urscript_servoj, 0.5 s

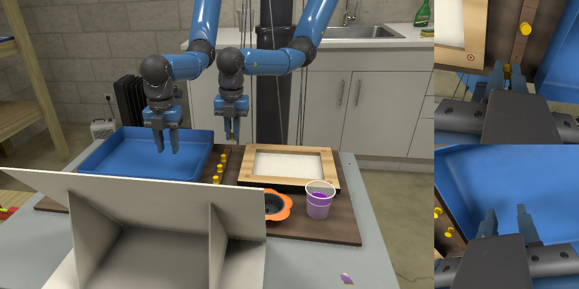R joints 5 29 75 0 -104 -5, 602 -263 874, 0 0 -100, 0 -100 0, 33. L joints -37 27 76 0 -103 37, 492 -97 865, 0 0 -100, 0 -100 0, 14. Torso joints 692. Base. Camera 1291 47 1297, -84 -21 -49, -20 98 -6
servoj([0.0889, 0.5049, 1.3099, -0.0007, -1.8166, -0.0889]) # right
rq_move(166) # right
servoj([-0.6478, 0.4749, 1.3297, 0.0029, -1.8022, 0.6480]) # left
rq_move(218) # left
set_torso([0.692])
set_base([0.000, 0.000, 0.0000])

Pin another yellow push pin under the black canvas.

servoj([-0.0643, 0.5988, 1.1435, -0.0003, -1.7438, 0.0637]) # right
servoj([-0.4352, 0.2871, 1.6293, 0.0014, -1.9187, 0.4365]) # left
rq_move(255) # left
set_base([0.000, 0.000, 0.0004])
